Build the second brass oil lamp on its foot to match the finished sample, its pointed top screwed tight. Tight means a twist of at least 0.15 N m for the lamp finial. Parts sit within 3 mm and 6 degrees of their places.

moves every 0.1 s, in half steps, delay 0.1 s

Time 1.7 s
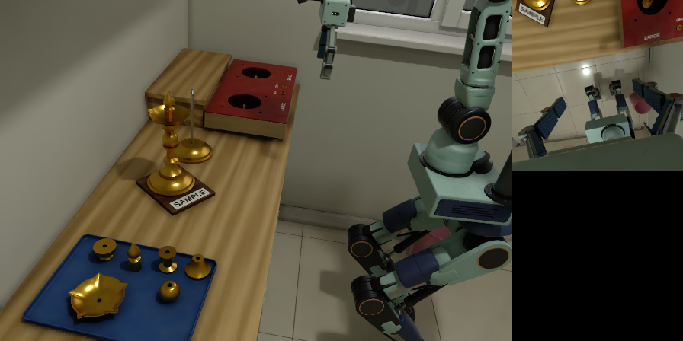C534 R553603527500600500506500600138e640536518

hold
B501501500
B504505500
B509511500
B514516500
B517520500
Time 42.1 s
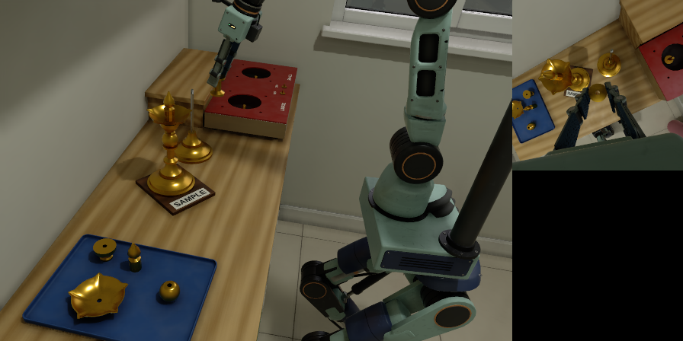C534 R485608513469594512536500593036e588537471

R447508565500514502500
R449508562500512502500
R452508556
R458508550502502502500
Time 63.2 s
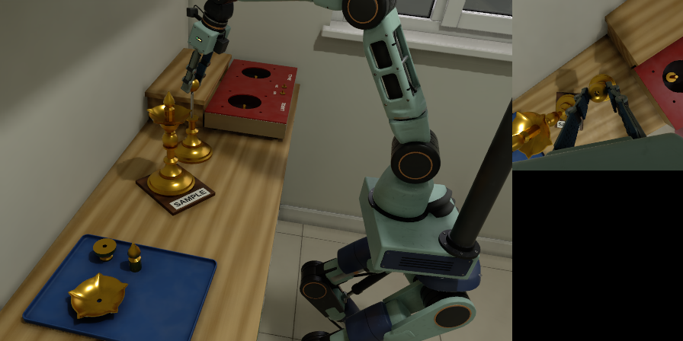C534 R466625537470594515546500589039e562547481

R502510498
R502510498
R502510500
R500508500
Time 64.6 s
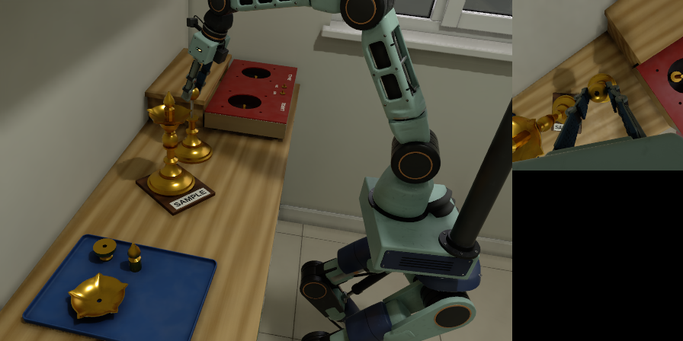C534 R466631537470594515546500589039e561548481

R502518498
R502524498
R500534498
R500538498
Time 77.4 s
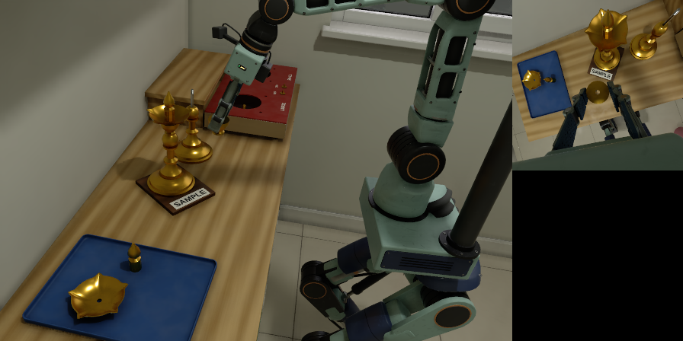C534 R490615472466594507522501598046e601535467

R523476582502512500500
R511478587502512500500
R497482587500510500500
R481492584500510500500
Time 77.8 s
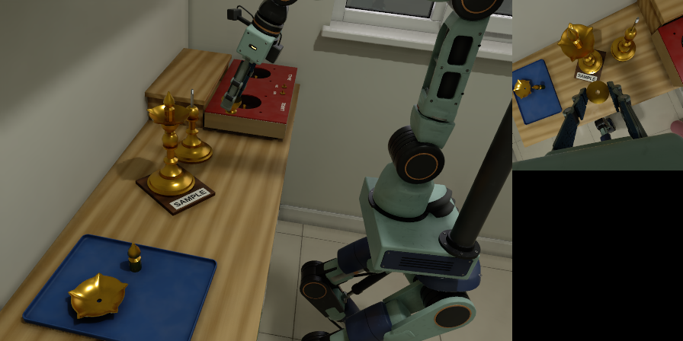C534 R495610490467594510530500595046e605535467

R466498581502512500500
R456502578502512500500
R450504572502510500500
R446508571502512502500
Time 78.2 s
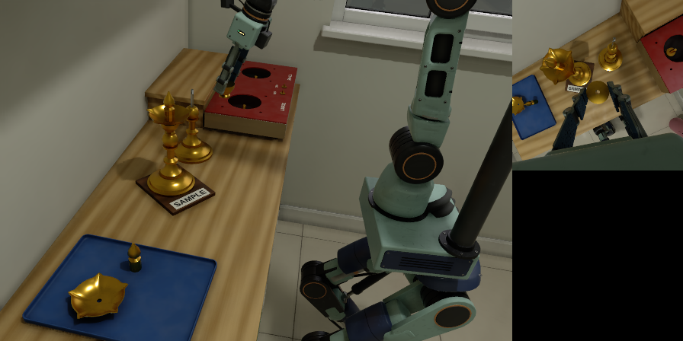C534 R489609508469594512538500593046e593536469

R441510567500510502500
R443512565500508502500
R445512565502508502500
R452510556
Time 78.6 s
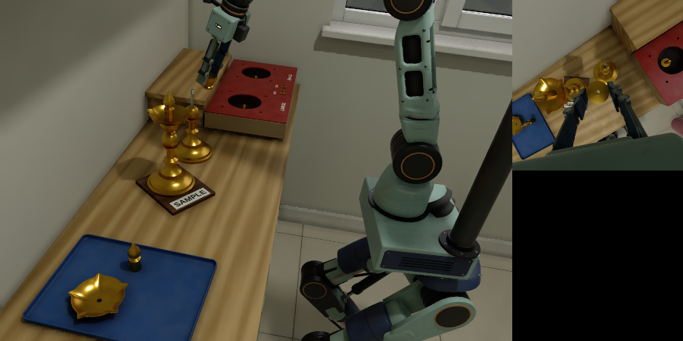C534 R477612524470594515545500590046e576540474

R460508549
R469516539
R478524526
R487524513500500502500
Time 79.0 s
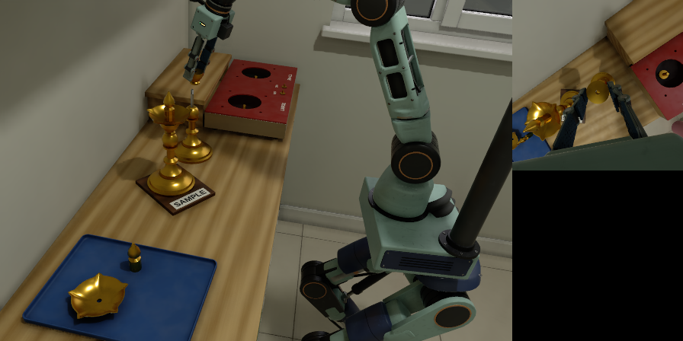C534 R468615535470594516546500589046e564545479

R496518504
R500510500
hold
hold
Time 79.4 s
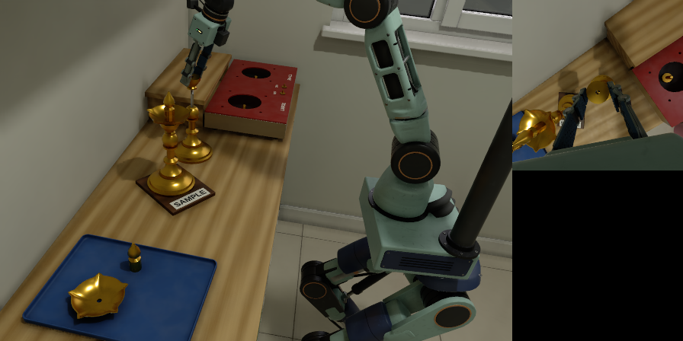C534 R466620537469594516546500589046e562547481

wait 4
R502498500
hold
R502500500
R502502500
R500504500
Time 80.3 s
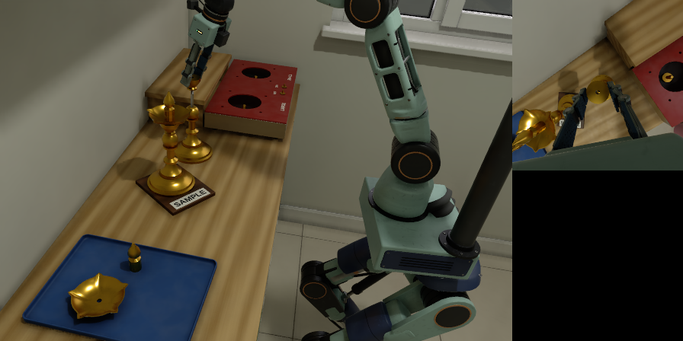C534 R466620537469594516546500589046e563547480

R500502500
R500502500
R502502500
R502504498
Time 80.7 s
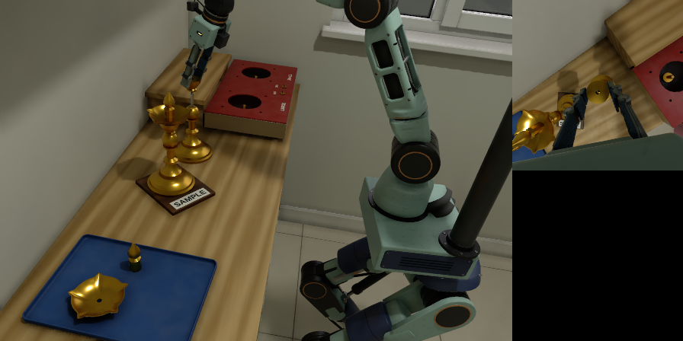C534 R466621537469594516546500589046e563547481

R500504498
R500506500
R500508500
R502508500
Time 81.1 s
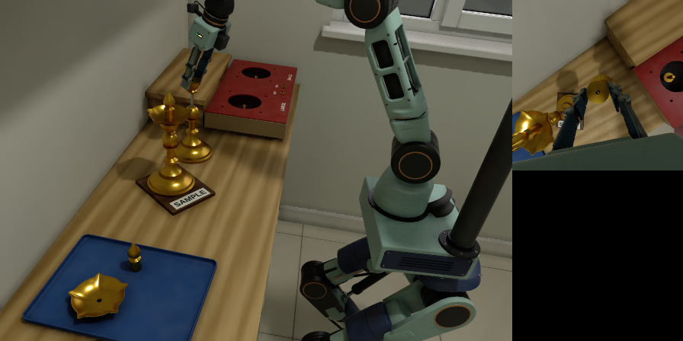C534 R466622537469594516546500589046e562547480

R502508500
R500510500
R500510500
R502510498
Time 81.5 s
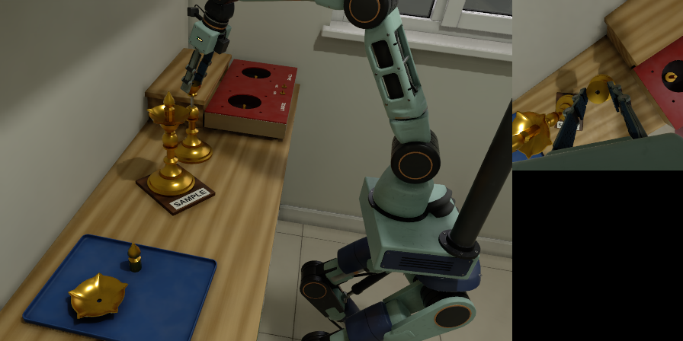C534 R466624537469594516546500589046e562547481

R502508500
hold
hold
hold
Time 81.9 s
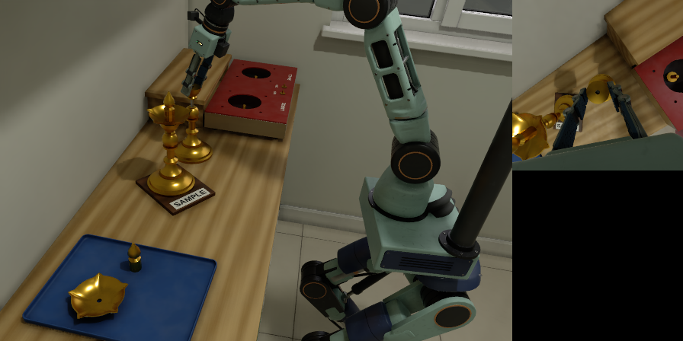C534 R466627537469594516546500589046e562547481

R500500498
R500506498
R500510498
R500510500
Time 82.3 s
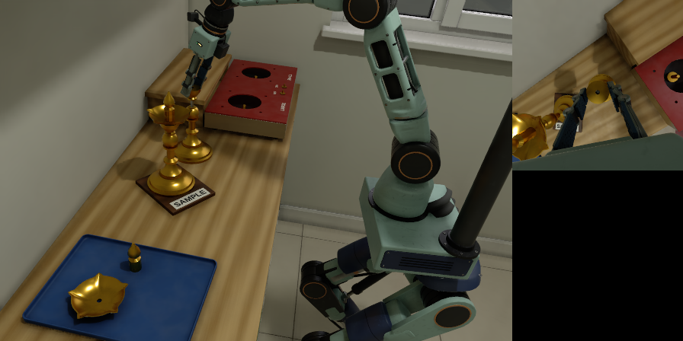C534 R466628537469594516546500589046e562547481

R500508500
R500508500
R502510500
R500510500
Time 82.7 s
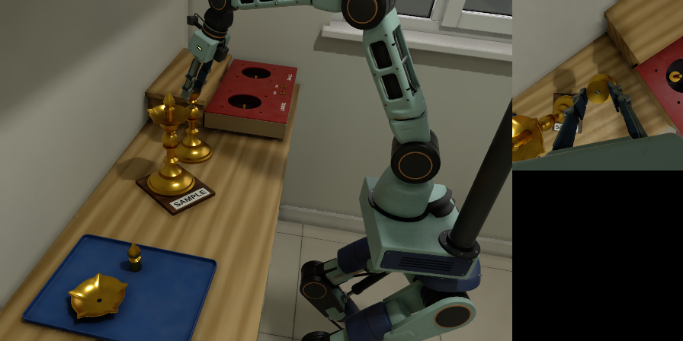C534 R466630537469594516546500589046e561547481

R500508500
R500506498
R500504498
R500504498
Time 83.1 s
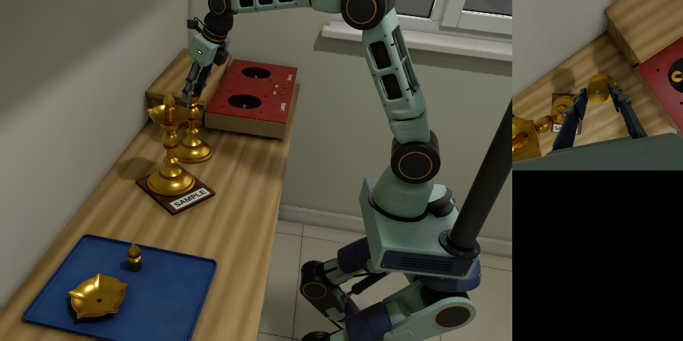C534 R466632537469594516546500589046e561548481

R502504500
R502502500
R502500500
R500502500
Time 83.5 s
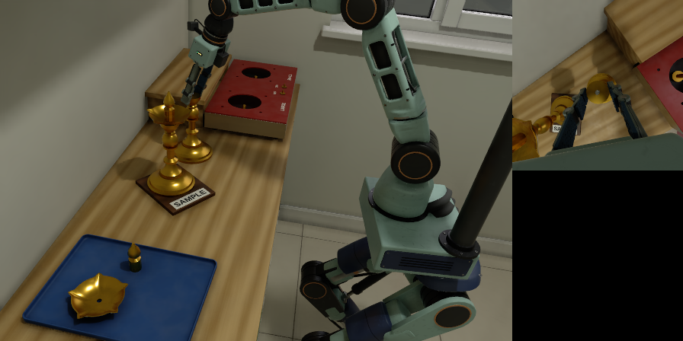C534 R466633537469594516546500589046e561548481

R500504500
R500502500
R500498500
hold
hold
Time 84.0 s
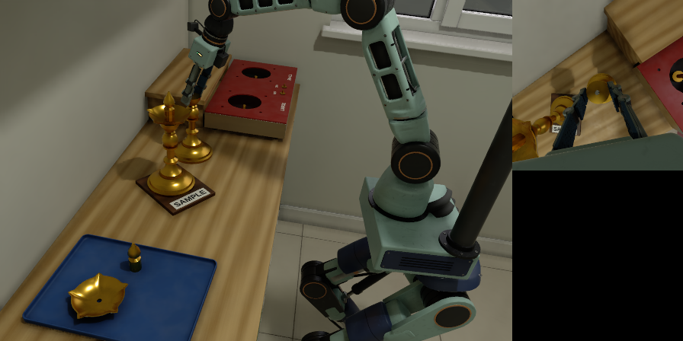C534 R466634537469594516546500589046e561548481

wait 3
R500498500500500500523
R500500500
hold
hold
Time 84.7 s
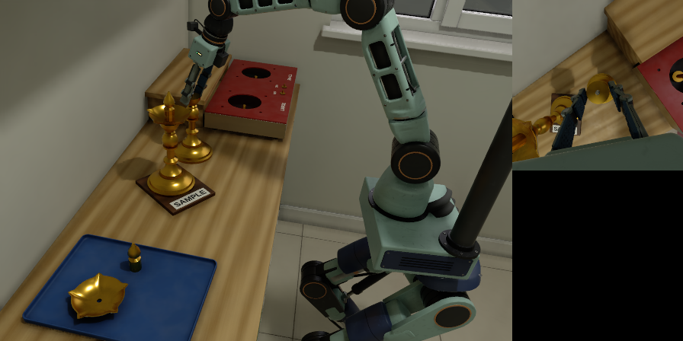C534 R466634537469594516546500589051e561548481

hold
R504496500
R512488497
R519478492
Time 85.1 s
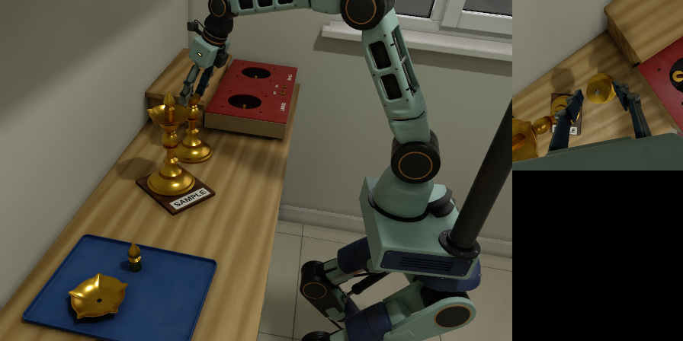C534 R466634537469594516546500589069e561548481

R525472486
R529468484
R531466483
R527472486
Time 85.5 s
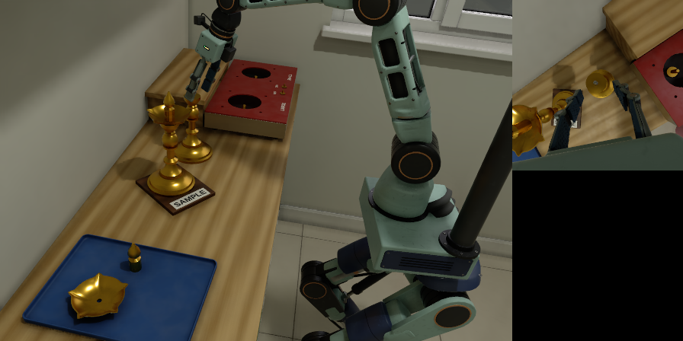C534 R471628534469594516546500589069e567544479

R519478488
R511486493
hold
hold
